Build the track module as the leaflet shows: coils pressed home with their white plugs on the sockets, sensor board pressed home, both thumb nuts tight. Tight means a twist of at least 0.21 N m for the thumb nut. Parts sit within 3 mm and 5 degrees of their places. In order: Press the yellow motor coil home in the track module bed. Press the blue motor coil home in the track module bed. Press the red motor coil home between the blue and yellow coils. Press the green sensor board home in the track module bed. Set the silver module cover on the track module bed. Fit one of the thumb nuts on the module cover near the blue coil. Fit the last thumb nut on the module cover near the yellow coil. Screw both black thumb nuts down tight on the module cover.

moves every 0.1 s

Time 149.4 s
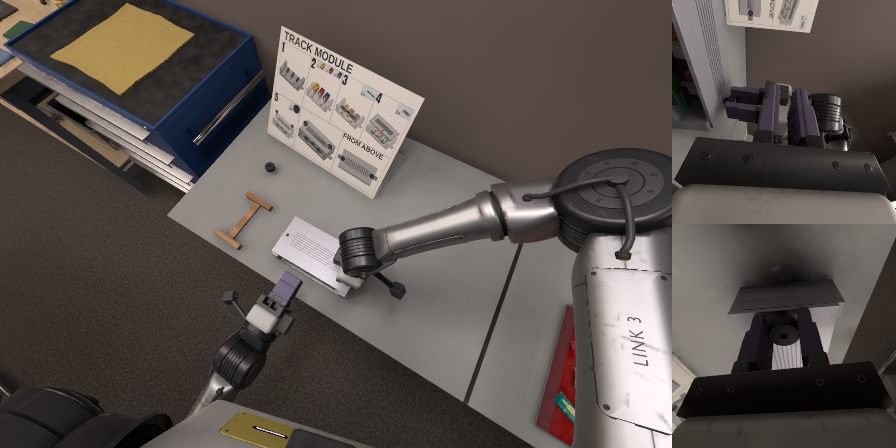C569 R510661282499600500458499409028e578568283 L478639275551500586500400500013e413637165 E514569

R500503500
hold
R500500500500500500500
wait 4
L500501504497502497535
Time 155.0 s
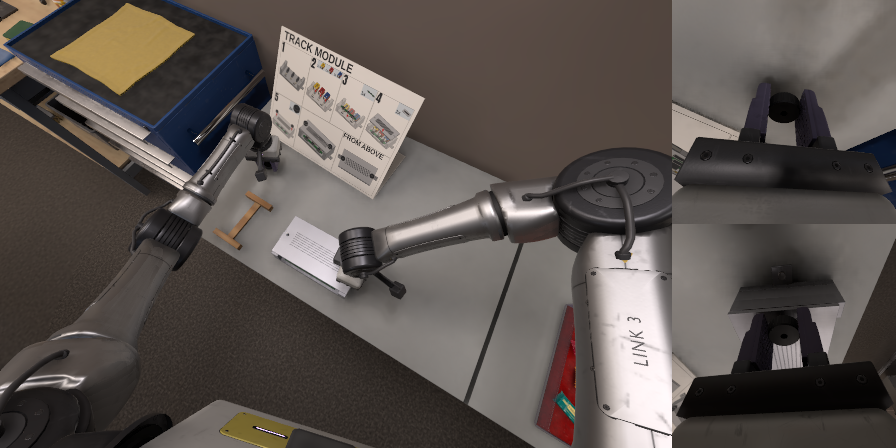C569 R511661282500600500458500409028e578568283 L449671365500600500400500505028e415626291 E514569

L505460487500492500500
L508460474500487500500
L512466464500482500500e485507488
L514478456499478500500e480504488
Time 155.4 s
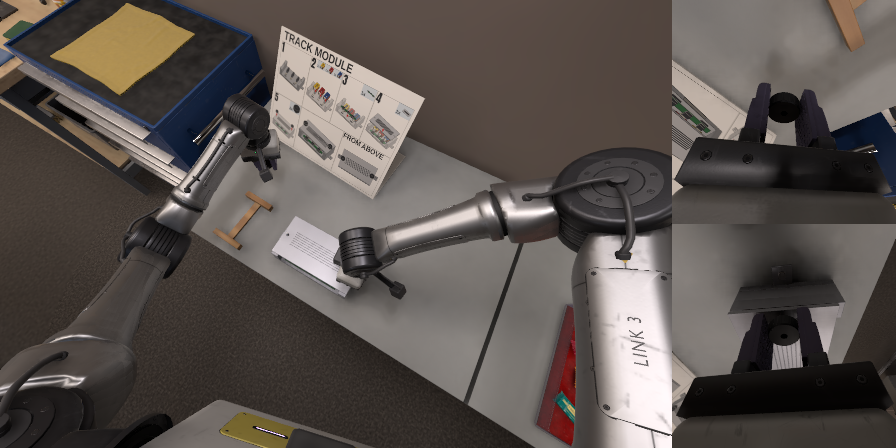C569 R511661282500600500458500409028e578568283 L453655353500600502401500483028e409628287 E514569

L515486454499475500500e477500489
L515492453499474500500e478499490
L516496452499474500500e479498491
L516499450499475500500e481497492
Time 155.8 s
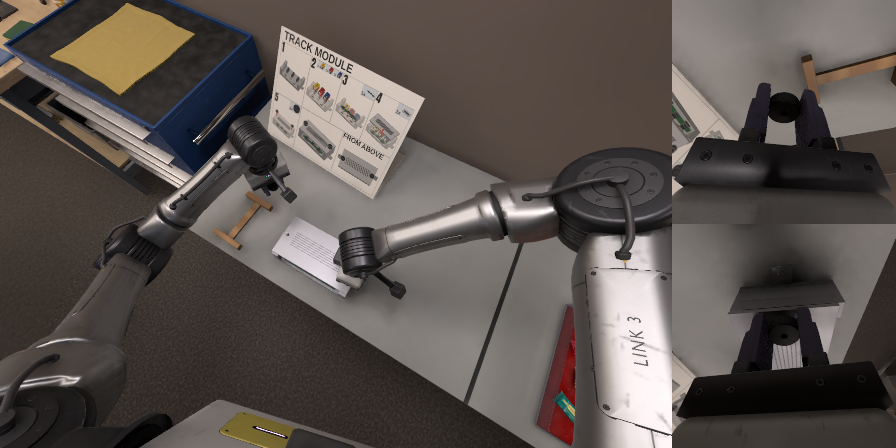C569 R511661282500600500458500409028e578568283 L459652333499600502415500448028e400628283 E514569

L517501449499477499500e483495494
L517502450499481499500e485493497
L516503453499484500500e488491501
L512505462499490500500e492492502
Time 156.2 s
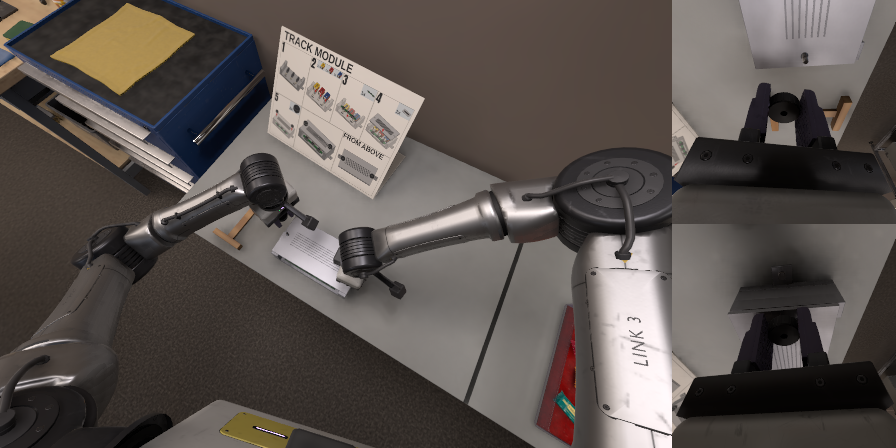C569 R511661282500600500458500409028e578568283 L466653312499600501431500427028e393625281 E514569

L509507472499495500500e495495501
L505508484e496496502
L502507494e497495502
L501504498e498497501
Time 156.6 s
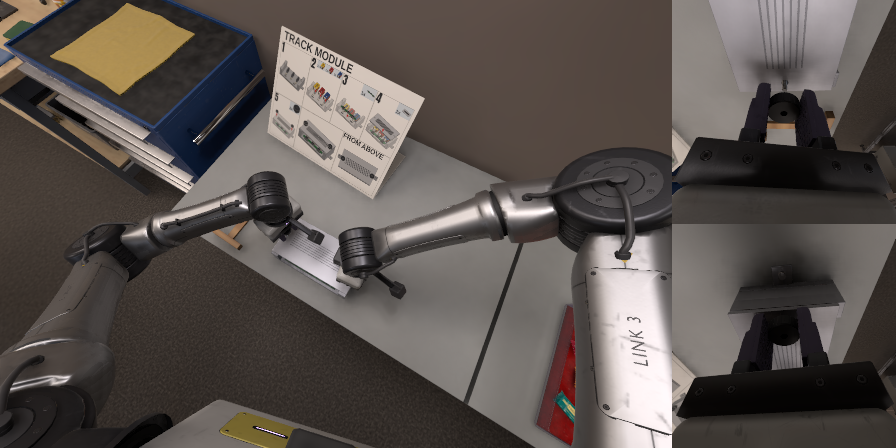C569 R511661282500600500458500409028e578568283 L468656307499600501433500426028e392623282 E514569

hold
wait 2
L500501500
L501502500
L501503500
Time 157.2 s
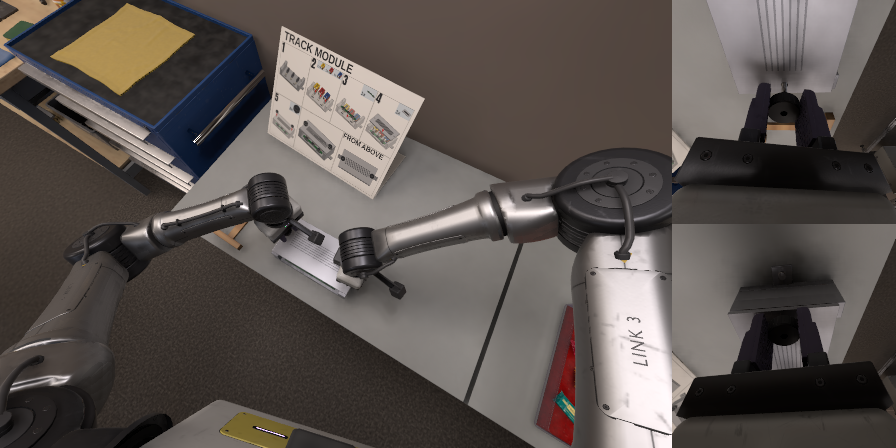C569 R511661282500600500458500409028e578568283 L468656306499600501433500426028e392623282 E514569

L500504500
L500505499
L500505500
L500505500
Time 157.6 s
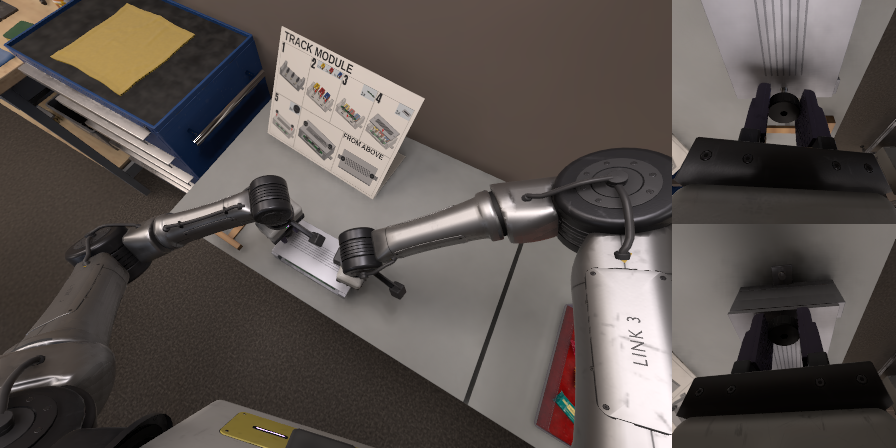C569 R511661282500600500458500409028e578568283 L468658306499600501433500426028e392624281 E514569

L500504500
L500504500
L500506500
L500506500
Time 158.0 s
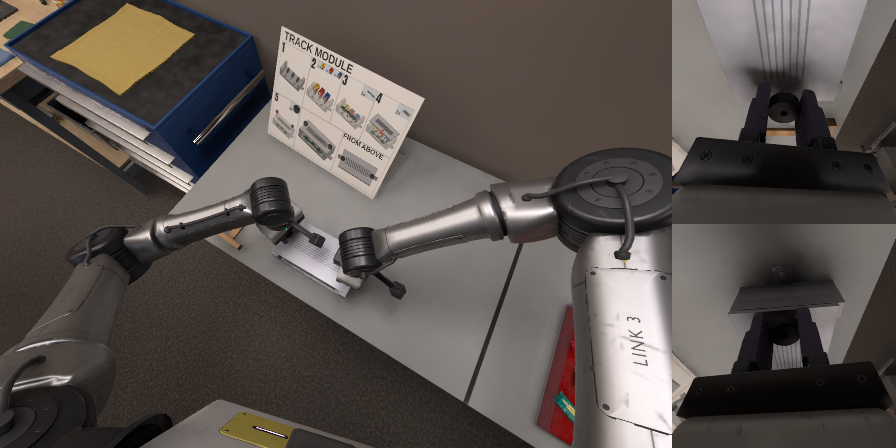C569 R511661282500600500458500409028e578568283 L468660306499600500433500426028e392624281 E514569

L500505500
L501504500
hold
hold
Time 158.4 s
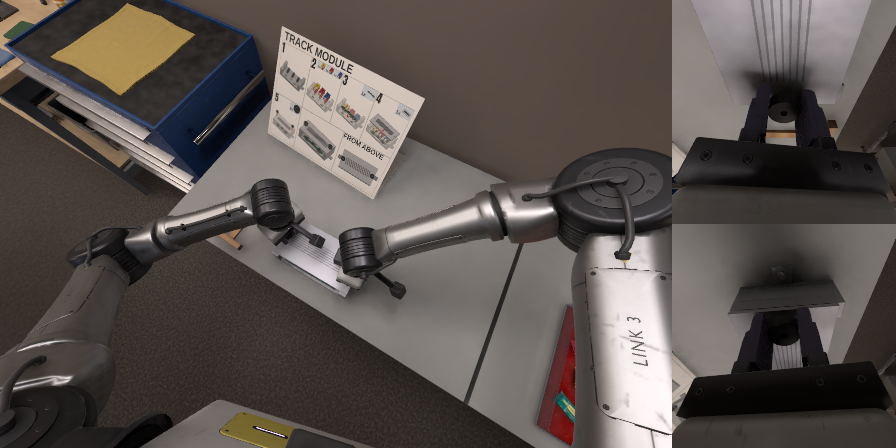C569 R511661282500600500458500409028e578568283 L468661306499600501433500426028e392625280 E514569

R499500500500520500500 L501502499499519499500
R499500500500540500500 L501502499499540499500
R499500500500552500500 L500502499499552499500
R499500500500558500500 L500502499499557499500
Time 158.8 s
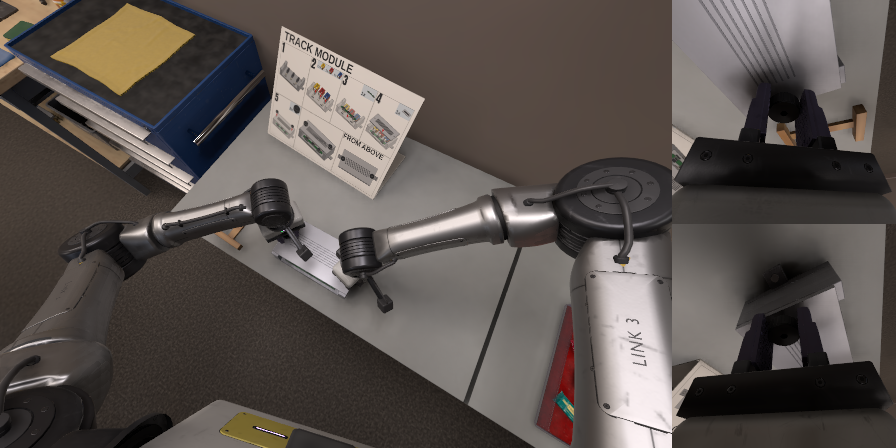C569 R510661282500600500421500439028e580572282 L468661306500600500406500465028e390621283 E514569

R499500500500560500500 L500502499499560500500
R499500500500560500500 L499502499499560500500e496483511
R499500500500559500500 L499502499499560500500
R499500500500559500500e506516495 L499502500500560500500
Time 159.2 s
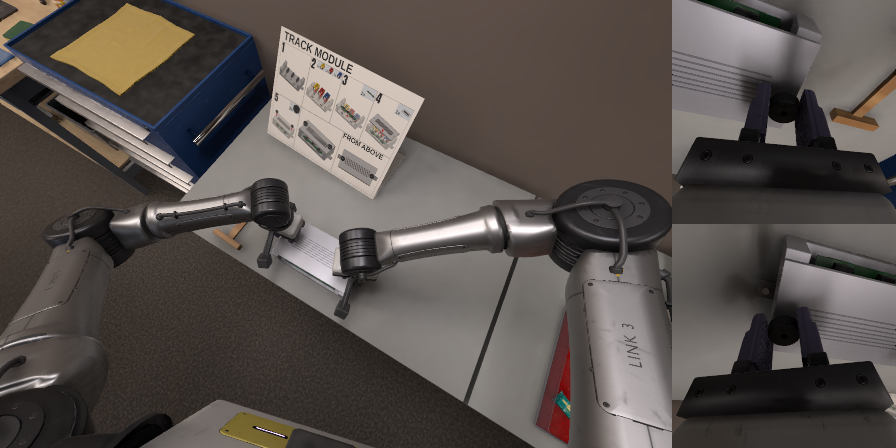C569 R510661281500600500403500523028e584580279 L468661306500600500414500550028e388614287 E514569

R499500500500560500500 L499502500500560500500
R499500500500560500500 L499502500500560500500
R499500500500560500500 L499502500500560500500
R499500500500560500500 L498502501500560501500
